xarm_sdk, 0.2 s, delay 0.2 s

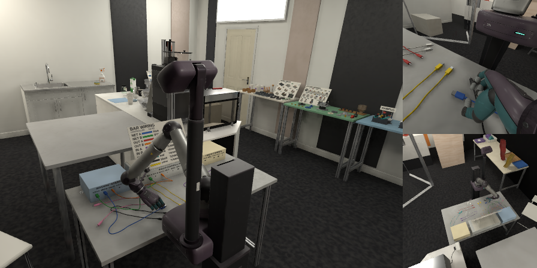R 397 40 35, 12 -46 -88, -97 -25 0, 13, tips 18 27 106, 17 66 108, 6 43 74, -10 40 66, -21 39 59. Base. Camera -661 619 901, 73 -59 -34, -62 -79 4
arm.set_servo_cartesian([396.9, 40.3, 34.9, 180.0, -28.1, -75.6])
arm.set_gripper_position(111)
arm.move_thumb(17.8, 27.3, 106.3)
arm.move_index(17.4, 66.5, 108.0)
arm.move_middle(6.4, 43.2, 74.0)
arm.move_ring(-9.6, 39.9, 65.7)
arm.move_little(-21.2, 39.1, 59.5)
base.move(0.0, 0.0, 0.0)

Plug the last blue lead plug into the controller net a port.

arm.set_servo_cartesian([402.1, 10.8, 8.4, 179.9, -28.1, -77.8])
arm.set_gripper_position(129)
arm.move_thumb(16.8, 25.9, 106.3)
arm.move_index(17.4, 68.1, 107.9)
arm.move_middle(6.4, 43.7, 73.3)
arm.move_ring(-9.7, 39.9, 65.8)
arm.move_little(-20.7, 39.0, 59.1)
base.move(0.1, 0.0, 0.0)
